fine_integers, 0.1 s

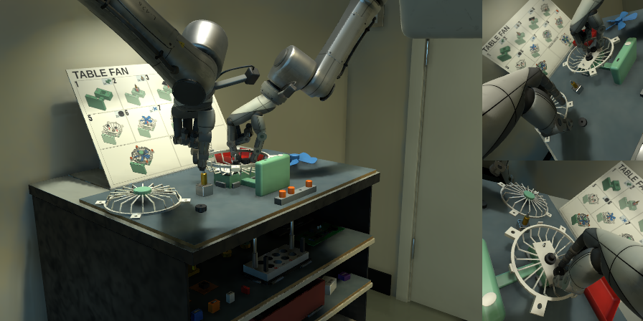R 631 -62 62, 0 0 -100, 73 69 0, 8, tips 16 33 134, 17 67 135, 7 48 69, -11 45 61. L 520 145 112, 0 0 -100, -94 35 0, 17, tips 15 -27 134, 16 -74 136, 7 -47 80, -11 -43 71. Camera -245 675 346, 75 -62 -25, -64 -77 -2
63086,-6212,6161,-12430,-28839,-52,769,1572,3321,13391,1689,6653,13545,724,4769,6906,-1075,4540,6122,51970,14514,11236,-17900,25797,-35,1719,1472,-2708,13398,1637,-7431,13560,707,-4663,7975,-1068,-4346,7083

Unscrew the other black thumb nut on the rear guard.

63192,-6293,6263,-17815,-25860,-45,785,1587,3297,13369,1737,6610,13498,720,4795,6947,-1078,4554,6162,51981,14513,11231,-17902,25799,-40,1733,1408,-2730,13392,1619,-7405,13554,702,-4672,7996,-1071,-4409,7044
